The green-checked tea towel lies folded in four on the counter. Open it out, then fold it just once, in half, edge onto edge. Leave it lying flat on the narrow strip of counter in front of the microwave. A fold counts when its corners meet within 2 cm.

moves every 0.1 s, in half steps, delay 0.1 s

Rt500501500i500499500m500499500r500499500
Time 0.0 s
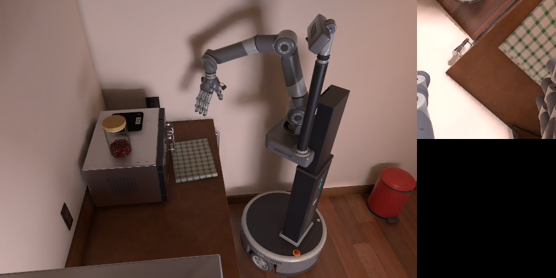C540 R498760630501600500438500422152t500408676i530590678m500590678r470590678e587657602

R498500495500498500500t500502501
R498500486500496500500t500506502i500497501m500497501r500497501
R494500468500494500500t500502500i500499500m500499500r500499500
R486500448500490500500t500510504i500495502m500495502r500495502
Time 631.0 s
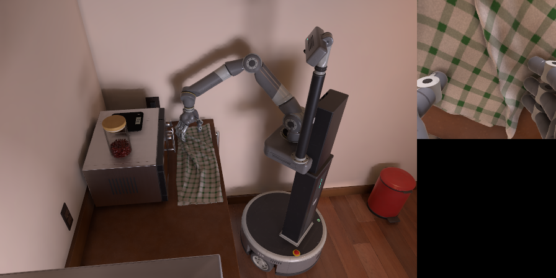C540 R465814629500600499420499439110t500431676i530565678m500565678r470567678e555699637

R504502505t500491499i500508499m500508500r500503500
R504502505t500493499i500505499m500506500
R504504502i500501500
R502504501i500498500
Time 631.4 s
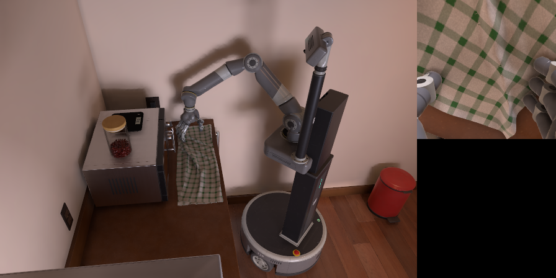C540 R466814630499600499420499439125t500424675i530572678m500572678r470569678e555699638

Rt500498499
Rt500499500i500498500m500500499
Rt500506501i500498500m500499500r500498500
Rt500512502i500496501m500496501r500495501
Rt500517502i500493501m500494501r500493501
Rm500494501
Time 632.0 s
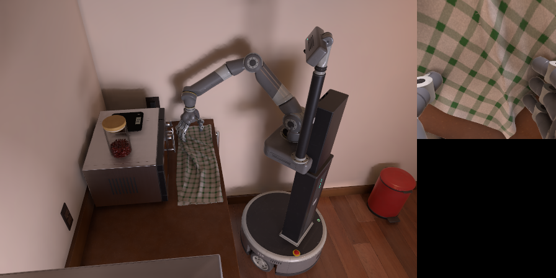C540 R466814630500600499420499440120t500428675i530568678m500571678r470567678e556699638

hold
Rt500505501i500499500m500498500
Rt500501501m500499500
Rt500500499
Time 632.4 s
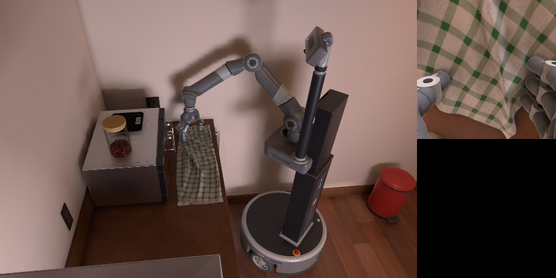C540 R466813630500600499420499440108t500436677i530564679m500567679r470563679e555699638

R500506500
hold
Rt500499500i500501499r500501499
R502504501t500497500
Rt500490501i500509500m500506500r500510500
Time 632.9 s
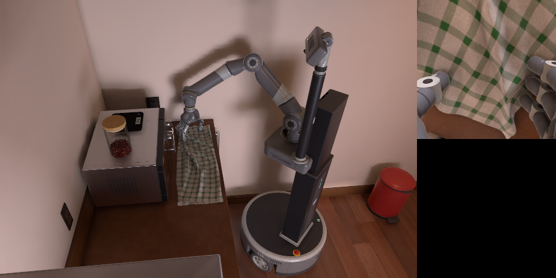C540 R466814630499600499420499439108t500435676i530564678m500567679r470563679e556699638

R504504500500502500500t500491500i500505500m500502500r500505500
R506504501500504500500t500490500i500508500m500506499r500509500
R506504501t500492499i500502499m500502499r500502499
R508504502498502499500t500489499i500507500m500509499r500508500
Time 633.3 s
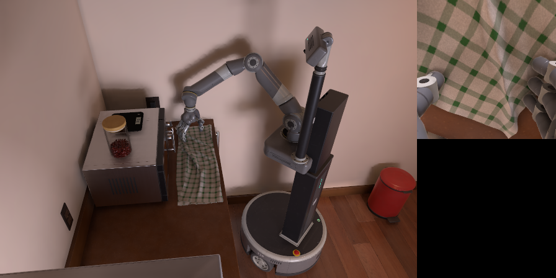C540 R467814630499600499420499441120t500427676i530570678m500571678r470570679e556698638

R506504501497504501500t500491499i500501500m500504500r500501500
R505502503t500490499i500507500m500510500r500507500
R504502502500502500500t500492499m500506500r500505500
R502504501t500493499m500503500
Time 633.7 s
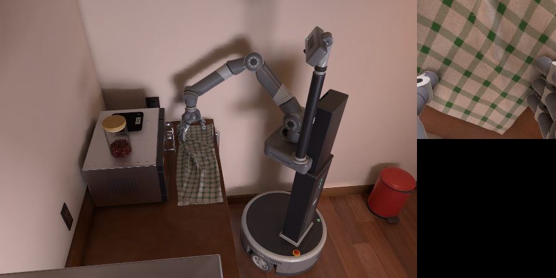C540 R468814631500600499418499442136t500418675i530575678m500578678r470575678e557698638

Rm500498500r500502500
hold
Rt500499500m500498500
Rt500501500i500501500m500498500
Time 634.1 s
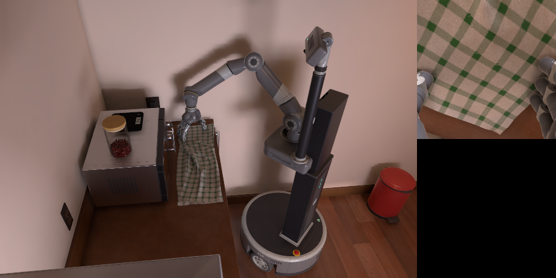C540 R468814631500600499418499443144t500413675i530579678m500580678r470580678e557698638

Rt500502501
R497502501t500503501
R494502499t500503501i500501500
R490504497t500504501
R488504496t500505501m500500501
R488504496i500501500
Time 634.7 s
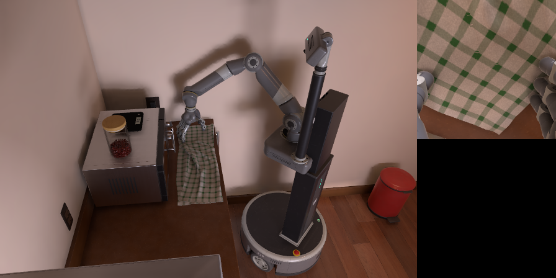C540 R467814630500600499418499443142t500414675i530579678m500579678r470580678e556698638

R488504496t500505502
R490504497t500505502
hold
R496504498t500505501
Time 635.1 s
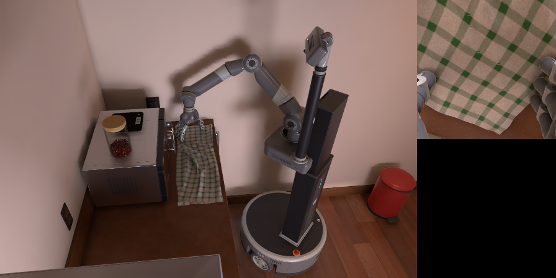C540 R465814630500600499418499443140t500416676i530580678m500579678r470580678e554700637

hold
Rt500505501
hold
Ri500499500
R500500500500500500500
R498492499499500502500
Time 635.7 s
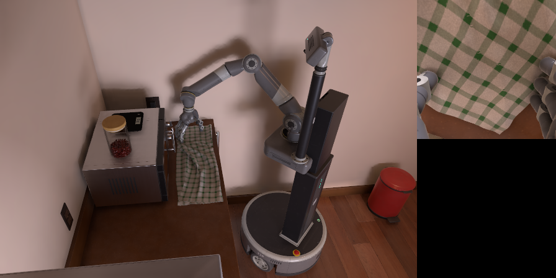C540 R465814630500600499418500442137t500419676i530580678m500579678r470580678e554700637

R499482497498498504500
R502466496499496502500t500499500
R505456496500494500500t500499499i500499500m500500499r500499500
R509458487500490500500m500501500
